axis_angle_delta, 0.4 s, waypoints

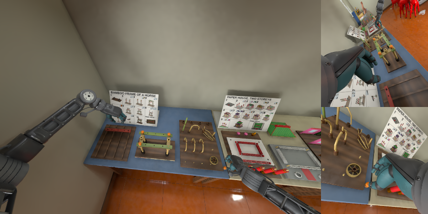R 445 -424 67, 1 1 -100, 97 -26 0, 31, tips 15 24 125, 24 70 125, 6 70 126, -10 40 66. L 579 306 282, 0 0 -100, -10 100 0, 36, tips 15 -21 125, 24 -72 125, 6 -72 125, -10 -40 66. Base. Camera 237 7 854, 64 6 -76, 9 -100 0

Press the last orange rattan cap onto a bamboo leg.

right position: -0.4 -0.9 -2.7; rotation: -0.94 0.04 -0.34 1.7; gripper: 3.1; thumb: 0.0 0.0 0.0; index: 0.0 0.0 0.0; middle: 0.0 0.0 0.0; ring: 0.0 0.0 0.1
left position: 0.0 0.0 0.1; gripper: 3.6; thumb: 0.0 0.0 0.0; index: 0.0 0.0 0.0; middle: 0.0 0.0 0.0; ring: 0.0 0.0 -0.1
